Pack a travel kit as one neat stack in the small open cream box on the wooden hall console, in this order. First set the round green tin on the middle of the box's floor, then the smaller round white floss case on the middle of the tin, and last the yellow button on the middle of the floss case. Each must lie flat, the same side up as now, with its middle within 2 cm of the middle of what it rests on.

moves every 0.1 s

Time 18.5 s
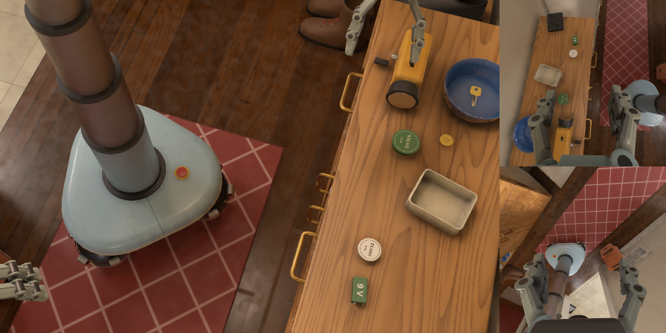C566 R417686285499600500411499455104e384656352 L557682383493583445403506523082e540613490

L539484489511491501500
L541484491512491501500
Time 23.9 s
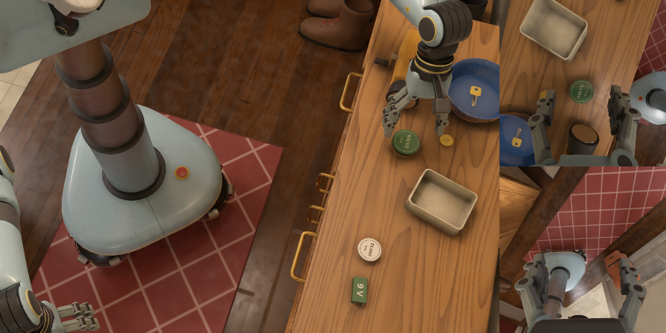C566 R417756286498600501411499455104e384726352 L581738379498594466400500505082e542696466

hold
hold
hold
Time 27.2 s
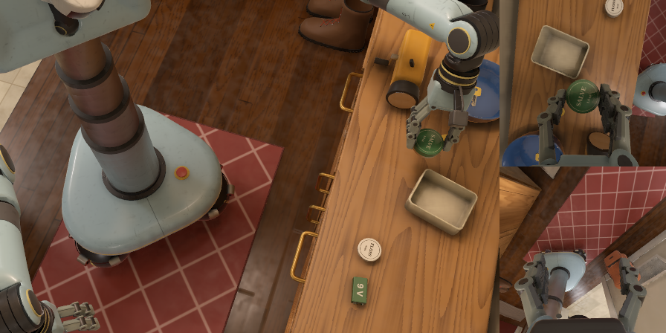C566 R417757286498600502411499455104e384726352 L587733368491594466403499524054e542701445

L516498455501517498500
L514505459500516498500
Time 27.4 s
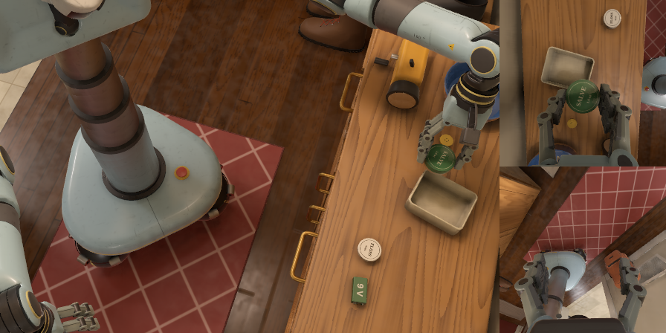C566 R416757286498600502411499455104e384726352 L591731359487594468406499535054e541698429

L511512464500515498500
L507520474500512498500
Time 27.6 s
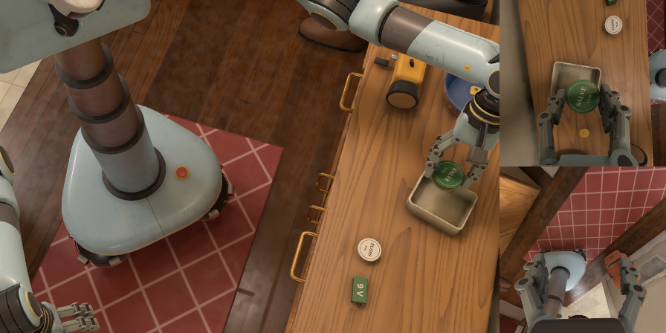C566 R416757286498600502411499455104e384726352 L593733351483594469411499546054e541692417

L503524484500510499500
L501519493500506499500
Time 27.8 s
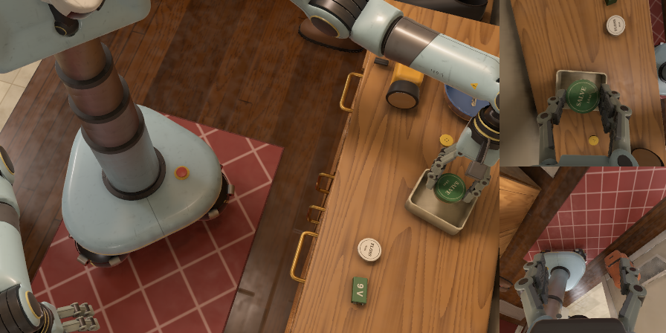C566 R416757286498600502411499455104e384726352 L594736348481594471415499552054e540687411

L500511498
hold
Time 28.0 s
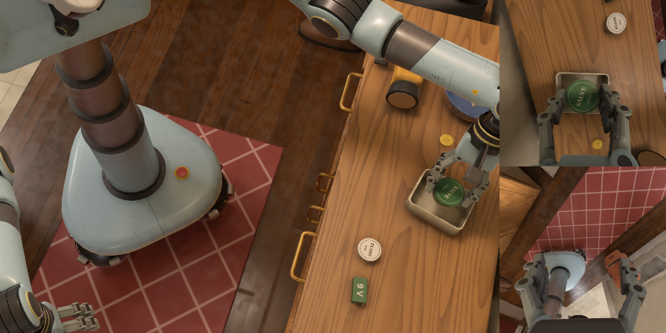C566 R416757286498600502411499455104e384725351 L594738347481594471416500554054e540687410

hold
hold
hold
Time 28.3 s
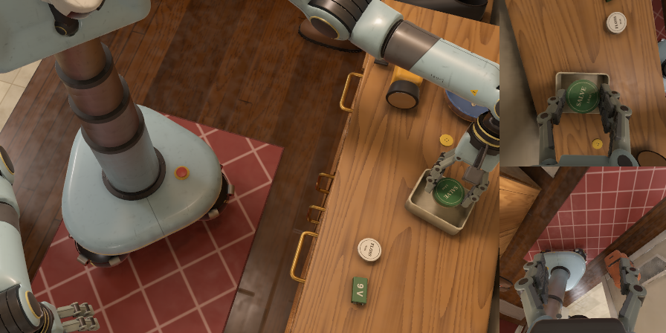C566 R416757286498600502411499455104e384725351 L594738347482594471416500554054e540687410

hold
L500504501
hold
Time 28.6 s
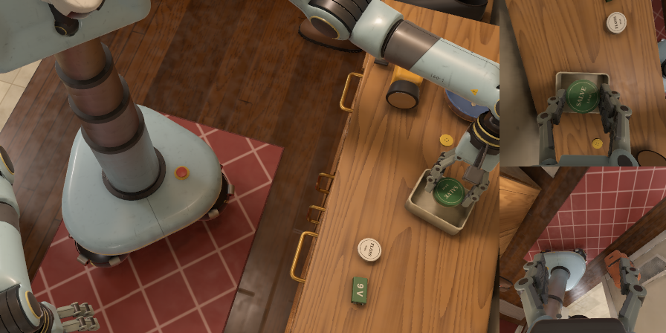C566 R416757286498600502411499455104e384725351 L594738347482594471416500554054e540687410

hold
hold
L500515500
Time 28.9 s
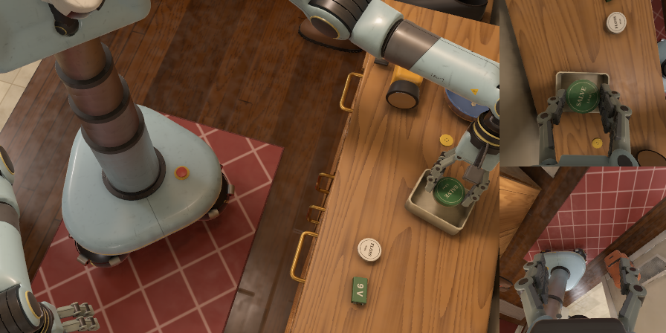C566 R416757286498600502411499455104e384725351 L594738347482594471416500554054e540687410

L501525501
L500529501
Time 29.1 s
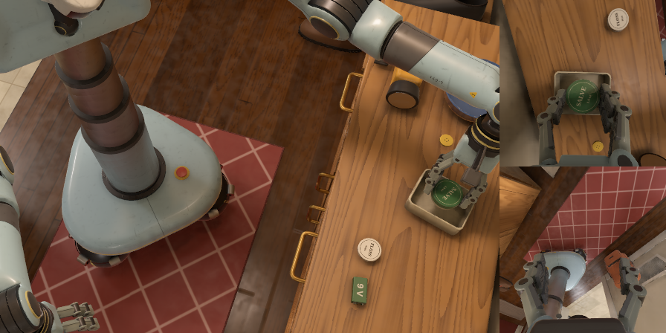C566 R416757286498600502411499455104e384725351 L594740347481594471416500554054e540686409

L500526500
L500523500
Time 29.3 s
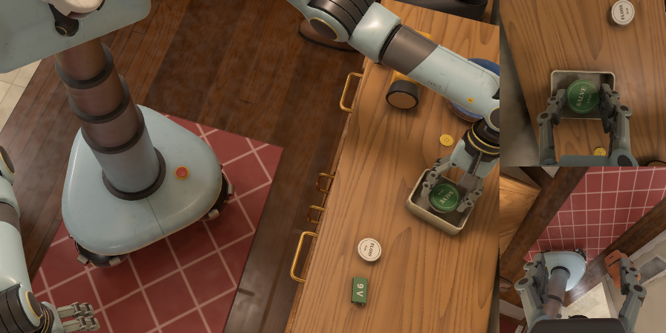C566 R417757286498600502411499455104e384725351 L594746347481594471416500554054e539686409

L500520500
L500516500
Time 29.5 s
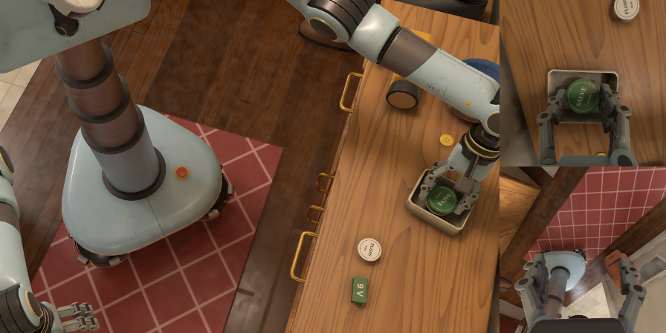C566 R416757286498600502411499455104e384725351 L594749347481594471416500554054e539685408

L500513500
L500510500
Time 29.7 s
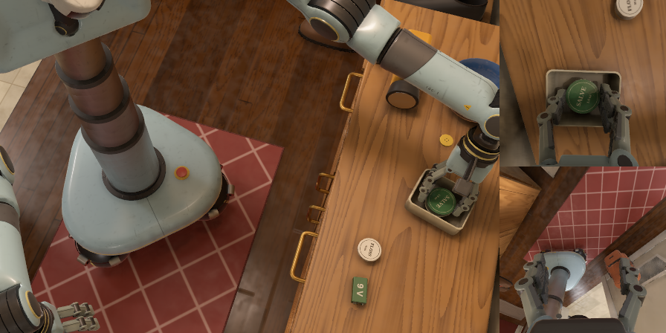C566 R416757286498600502411499455104e384725351 L594751347481594471416500554054e539684407

hold
hold
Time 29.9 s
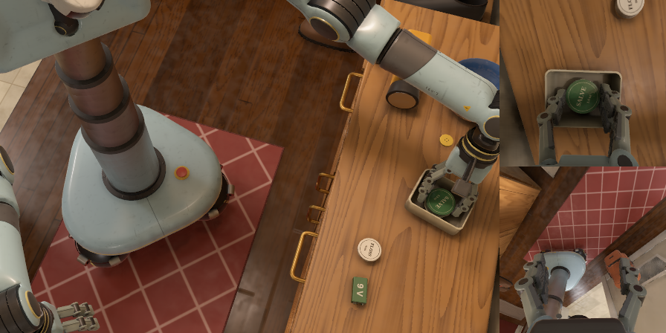C566 R416757286498600502411499455104e384725351 L594751347481594471416500554054e539684406

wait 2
L500506500500500500514
L500506500500500500506
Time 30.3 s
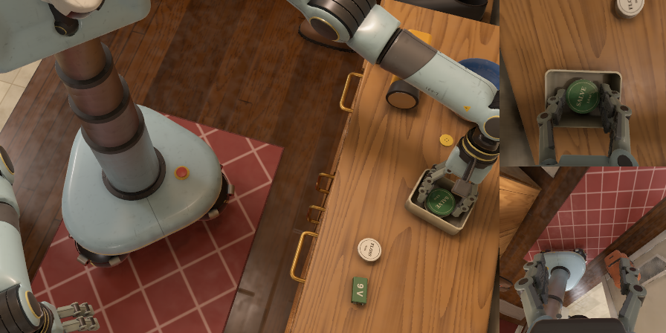C566 R416757286498600502411499455104e384725351 L594751347481594471416500554054e539683406

hold
hold
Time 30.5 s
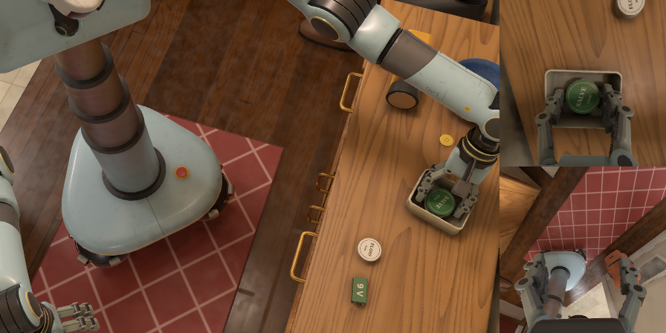C566 R416757286498600502411499455104e384725351 L594752347481594471416500554060e539683406

L500496500
L500479501
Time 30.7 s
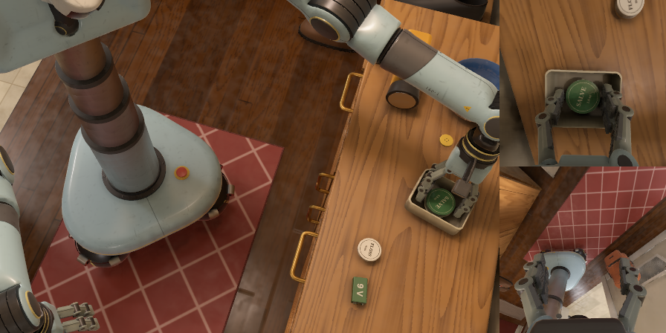C566 R416757286498600502411499455104e384725351 L594750347481594471416500554060e539684407

L497467500499498500500
L492464497497495501500
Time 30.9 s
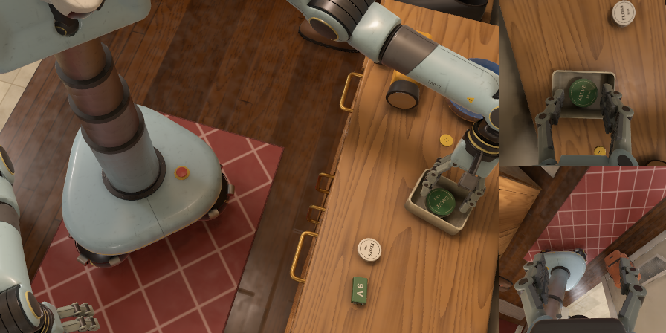C566 R417757286498600502411499455104e384725351 L594742347482594471415500553060e539688410

L483472492496490501500
L472484486494486502500
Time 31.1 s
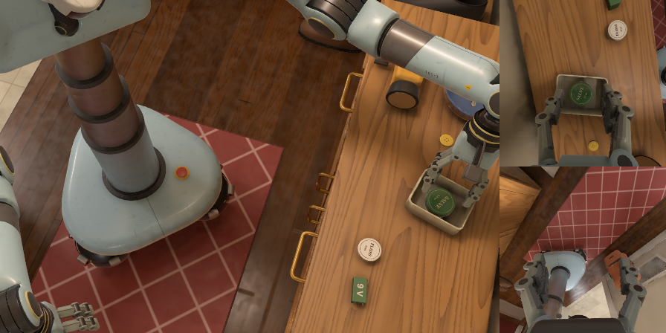C566 R416757286498600502411499455104e384725351 L592736346483593468413501549060e539692414

L462496482492483503500
L459501480491482503500
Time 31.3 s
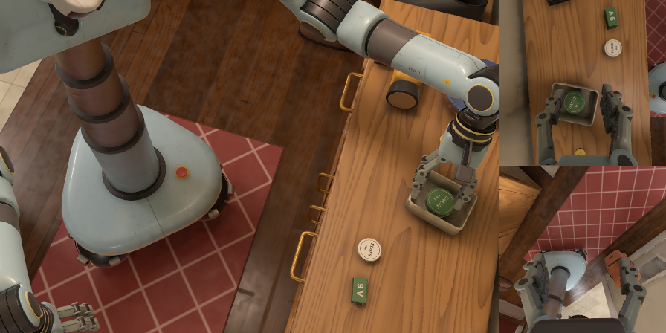C566 R416757286498600502411499455104e384725351 L586732343487592462408503539060e536700419

L459503479491482503500
L460505479491482503500
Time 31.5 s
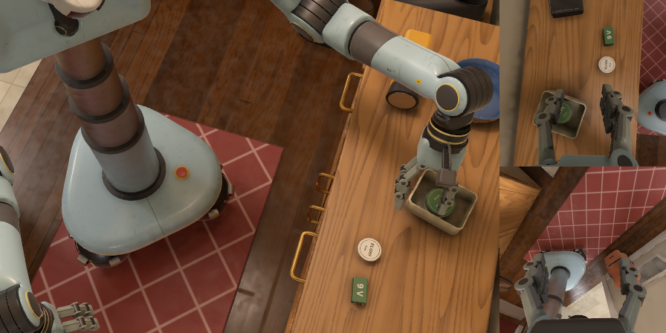C566 R416757286498600502411499455104e384725351 L576731338492588454403504523060e533707423

L461509479491482503500
L462514478491482503500
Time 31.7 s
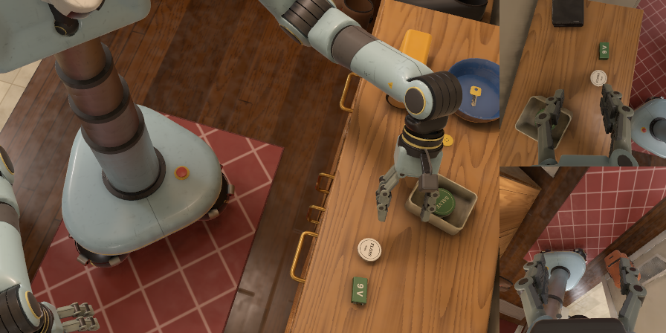C566 R416757286498600502411499455104e384725351 L568732333498585448401503510060e528713425

L468519479491483503500
L479525483492485502500
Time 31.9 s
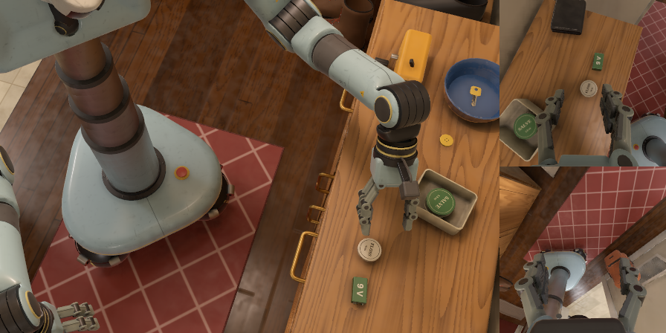C566 R416757286498600502411499455104e384725351 L561735329503582442400502497060e522718425

L489524489494489501500
L495516496
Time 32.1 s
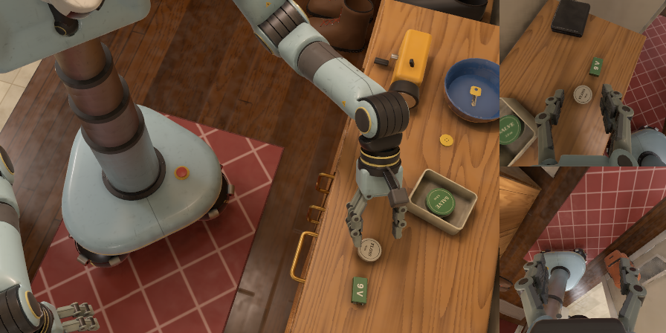C566 R416757286498600502411499455104e384725351 L558739326508579439401500488060e517722426

hold
hold
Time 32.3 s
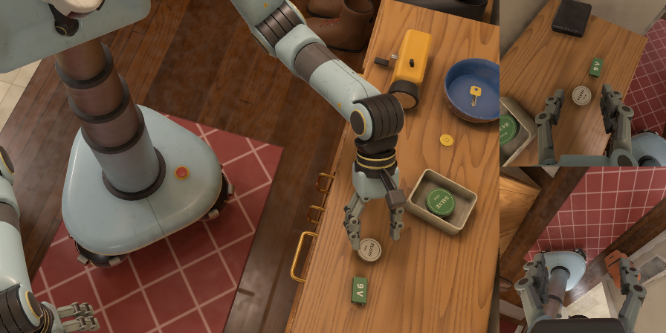C566 R416757286498600502411499455104e384725351 L558739326509579439401500487060e516722426

hold
R500506500 L501517496500500500510
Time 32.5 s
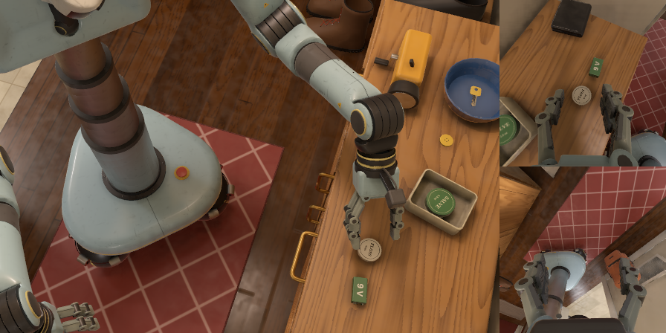C566 R416757286498600502411499455104e384725351 L558740326508579439401500487060e516722426

L502527493500501501500
L502531494
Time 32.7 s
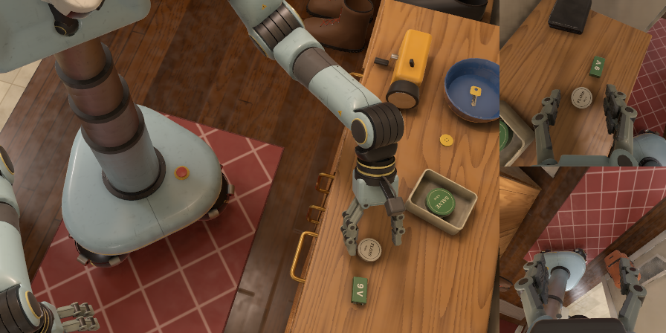C566 R416757286498600502411499455104e384725351 L558745324507579439401499488070e515723425

L502527497
L500523500
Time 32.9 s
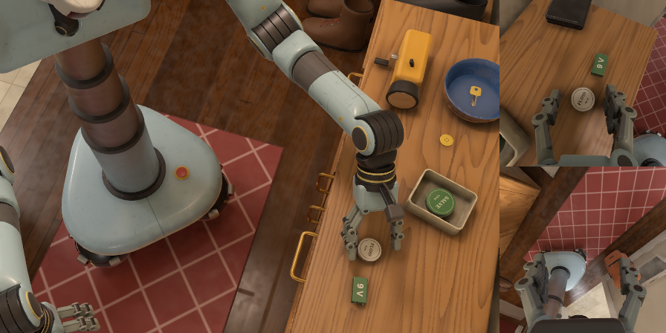C566 R417757286498600502411499455104e384725351 L559749324507579439401499488070e514723425

L499517501
L499511500
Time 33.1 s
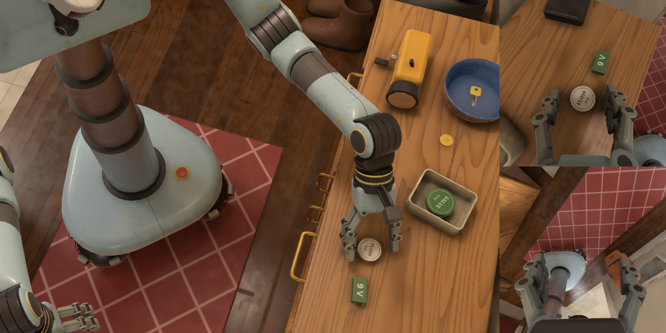C566 R417757286498600502411499455104e384725351 L558751324507579439401499488070e514723425

L500508500
hold
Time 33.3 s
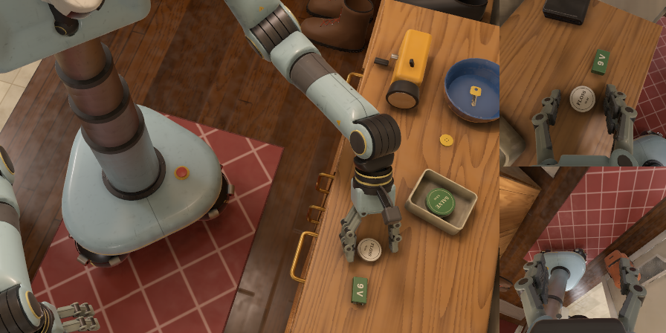C566 R417757286498600502411499455104e384725351 L558752324507579439401499488070e513724425

hold
L500505501501500500460
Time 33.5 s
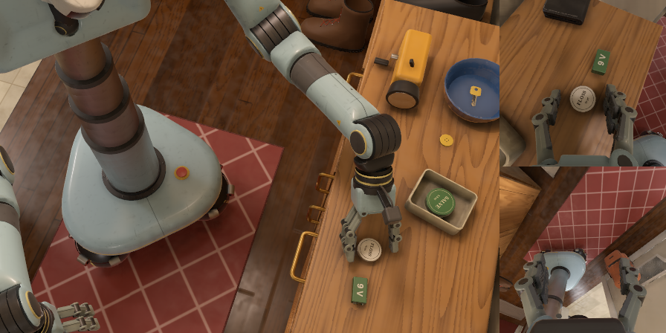C566 R417757286498600502411499455104e384725351 L558752324507579439401499488070e513724425

L500505501501500500460
L500505500500500500460
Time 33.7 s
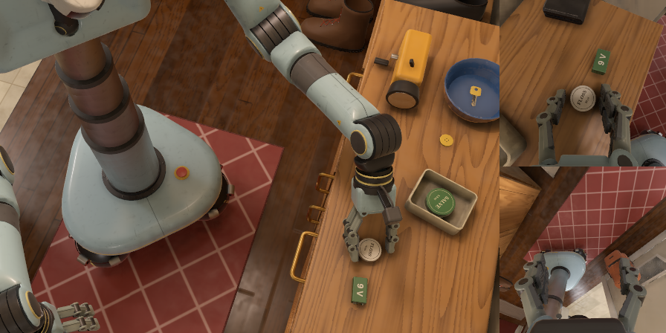C566 R417757286498600502411499455104e384725351 L559752324507579439401500488049e514723425

L500506500500500500460
L499506500500500500460
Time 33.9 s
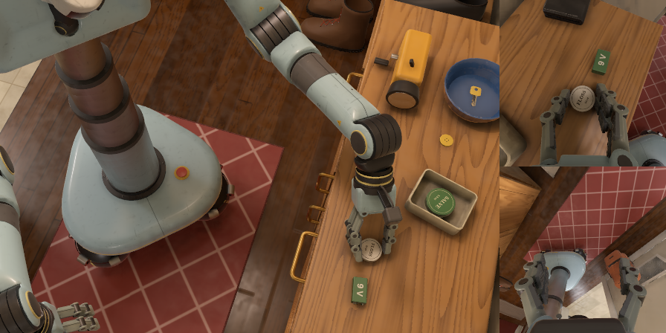C566 R417757286498600502411499455104e384725351 L559752324507579439401500488043e514723425

L499506500500500500490
L500504501500500500490
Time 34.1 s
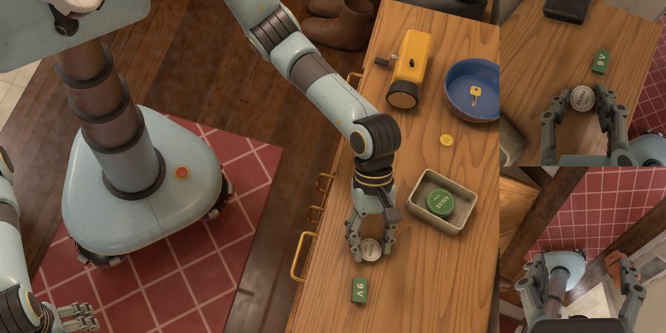C566 R417757286498600502411499455104e384725351 L558752324507579439401500488042e513724425

L500494501500500499490
L500482501
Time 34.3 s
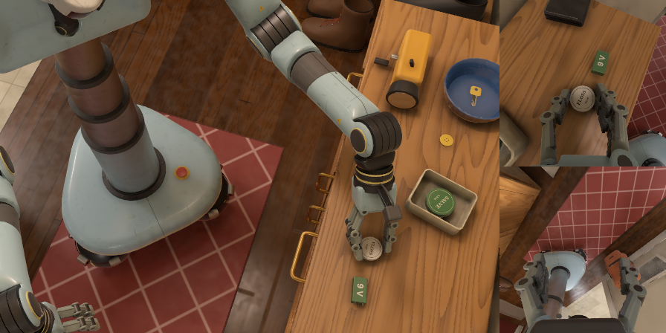C566 R417757286498600502411499455104e384725351 L558749324508579439401500488042e514723425

L499472500
L499472500
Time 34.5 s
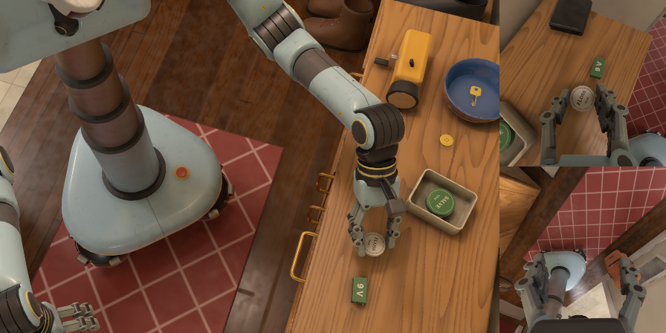C566 R416757286498600502411499455104e384725351 L558741324508579439401501488042e515722424

L499483500
L500497500
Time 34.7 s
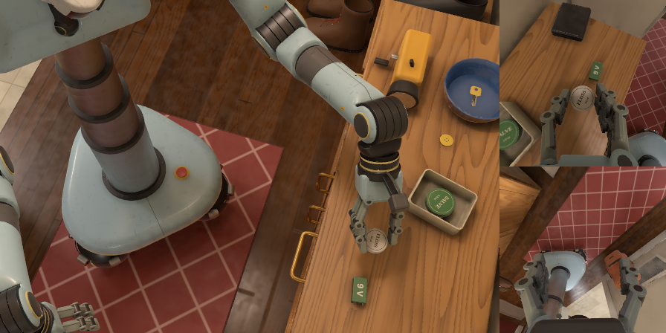C566 R417757286498600502411499455104e384725351 L558738324508579439401500488042e517721423

hold
hold
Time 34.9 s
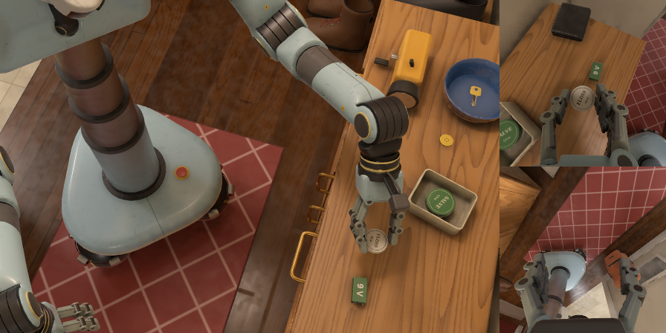C566 R417757286498600502411499455104e384725351 L558738324508579439401500488042e517721423

hold
L511499509
L523493517500499500500
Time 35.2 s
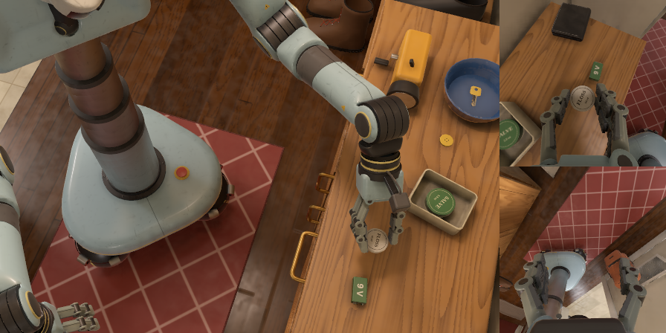C566 R416757285498600502411499455104e384725351 L560737325508579439401501487042e518720424

L534491525
L539494529
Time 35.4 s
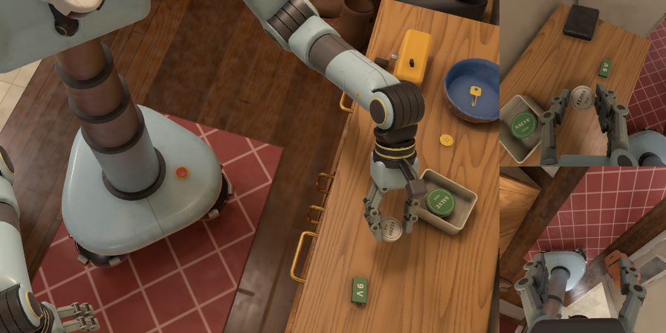C566 R417757286498600502411499455104e384725351 L567734330508579439401500487042e524717428

L543497532
L544500532
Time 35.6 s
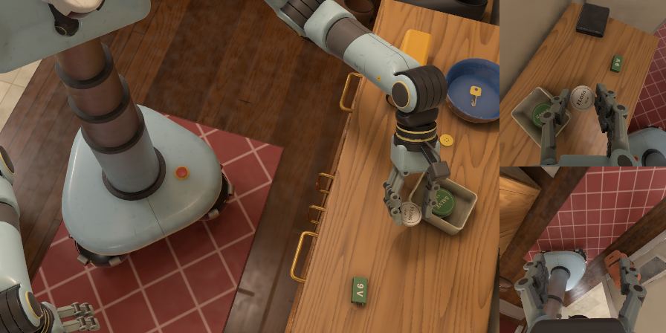C566 R417757286498600502411499455104e384725351 L575732336508579439401500487042e530713434

L544505530
L541511527
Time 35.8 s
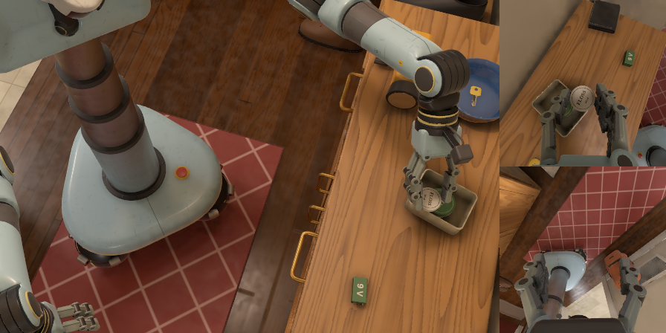C566 R417757286498600502411499455104e384725351 L585731342508579439401500487042e535709439

L530520518
L518525508500499499500
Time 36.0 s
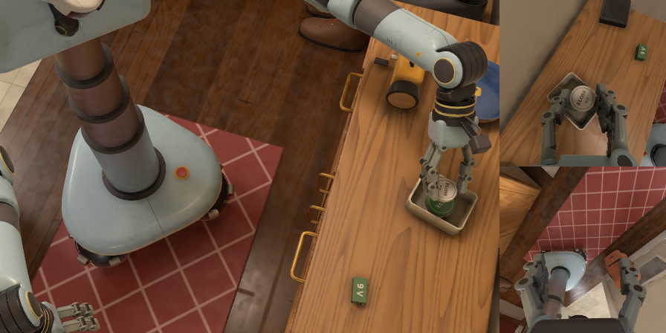C566 R417757286498600502411499455104e384725351 L592734347508579439401500487042e537706441

L508520501
L502511500
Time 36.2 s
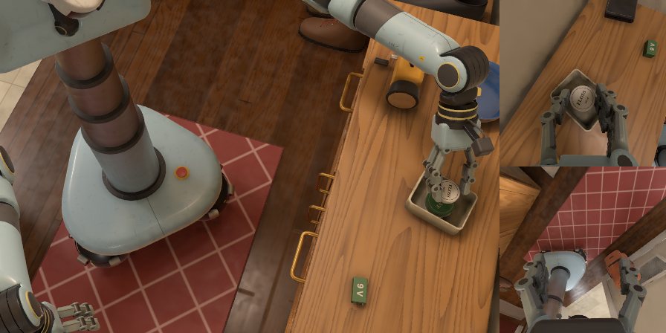C566 R417757286498600502411499455104e384725351 L594738347508579439401500486042e537707440

hold
hold
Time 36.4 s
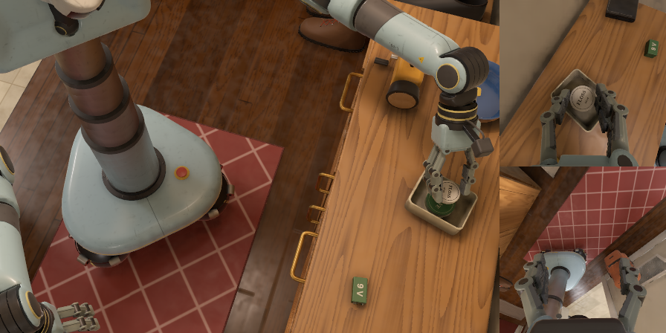C566 R417757286498600502411499455104e384725351 L594738347509579439401501486042e537707440

hold
L500513499499500501500
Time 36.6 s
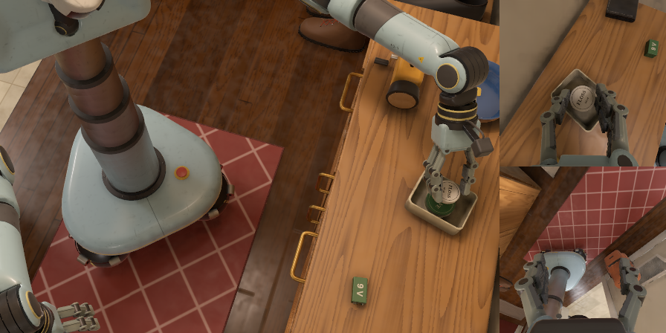C566 R417757286498600502411499455104e384725351 L594738347509579439401501486042e537707440

L501519498
L501521498
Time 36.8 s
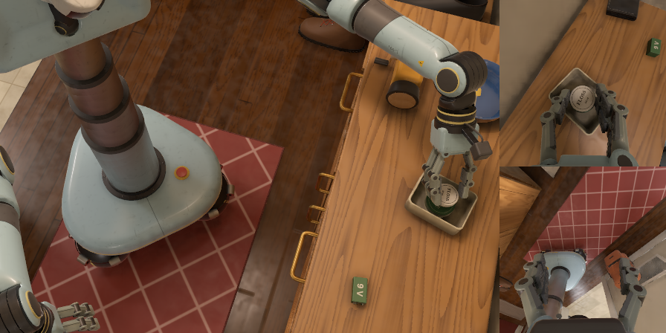C566 R417757286498600502411499455104e384725351 L594741347508579439401499486042e536708440

L500518499
L499516500
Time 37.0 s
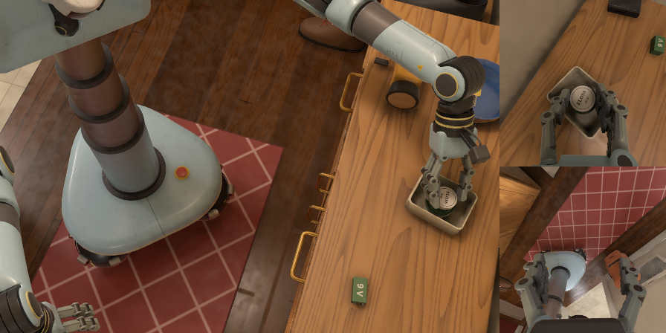C566 R417757286498600502411499455104e384725351 L594744346508578439401500486042e535708439

L499513501
L500510501
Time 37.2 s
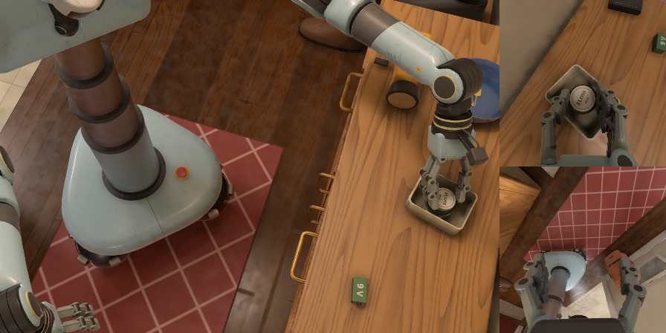C566 R417757286498600502411499455104e384725351 L594745347508578439401500486042e535709439

L500507500
hold
hold
